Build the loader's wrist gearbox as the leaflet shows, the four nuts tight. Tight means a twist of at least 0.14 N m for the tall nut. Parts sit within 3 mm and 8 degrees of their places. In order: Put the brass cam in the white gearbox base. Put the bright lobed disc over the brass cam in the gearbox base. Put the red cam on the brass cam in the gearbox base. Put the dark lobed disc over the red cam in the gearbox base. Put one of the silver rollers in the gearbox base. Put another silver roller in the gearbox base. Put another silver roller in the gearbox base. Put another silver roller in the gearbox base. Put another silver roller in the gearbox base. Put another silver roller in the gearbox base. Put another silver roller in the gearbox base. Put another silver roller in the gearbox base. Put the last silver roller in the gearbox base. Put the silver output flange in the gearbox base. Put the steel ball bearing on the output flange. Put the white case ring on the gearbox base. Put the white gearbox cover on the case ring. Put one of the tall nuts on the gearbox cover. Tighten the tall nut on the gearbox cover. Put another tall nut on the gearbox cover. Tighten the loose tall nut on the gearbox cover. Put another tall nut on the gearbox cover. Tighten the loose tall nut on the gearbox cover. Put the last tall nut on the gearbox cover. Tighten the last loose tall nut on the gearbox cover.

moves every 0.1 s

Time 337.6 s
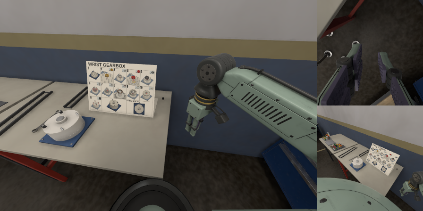C542 R539589317500600500584500554024e585550241 E492542

B498454552
B498454552
B498455551
B498456550
B498455551
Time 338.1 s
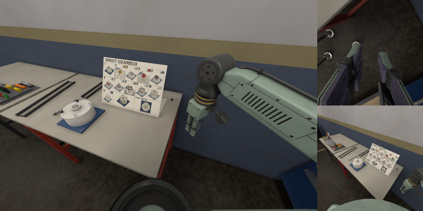C542 R539589317500600500584500554024e585550241 E492542

B498457549
B498460546
B498463542
B498466539
B498468536
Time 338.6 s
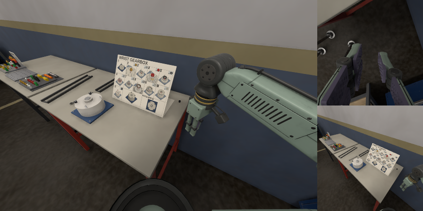C542 R539589317499600500584501554024e585550241 E492542

B499473531
B499477526
B499482521
B498486516
B499491511
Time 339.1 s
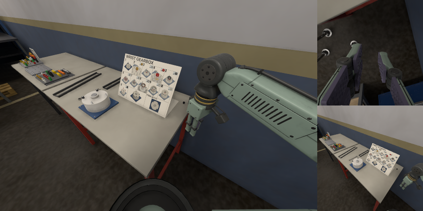C542 R539590317499600500584501554024e586550242 E492542

B500495505
B501497503
B502494503
B504489507
B507482510
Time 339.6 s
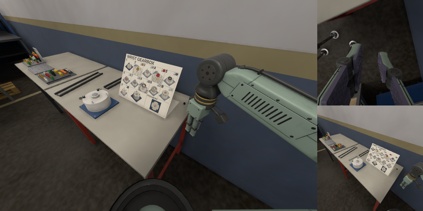C542 R539589317500600500584500554024e586550242 E492542

B509477514
B511472517
B512469520
B514464522
B516461524
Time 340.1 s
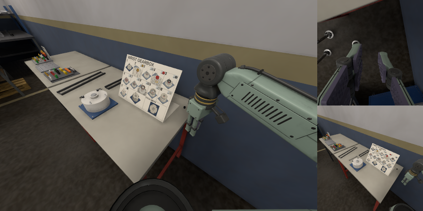C542 R539589317500600500584500554024e585550241 E492542

B517459526
B518457527
B518457527
B518456527
B518457527
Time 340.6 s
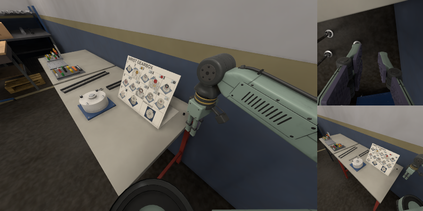C542 R539589317499600500584500554024e586550242 E492542

B517457527
B517459526
B516461525
B515464522
B513467521
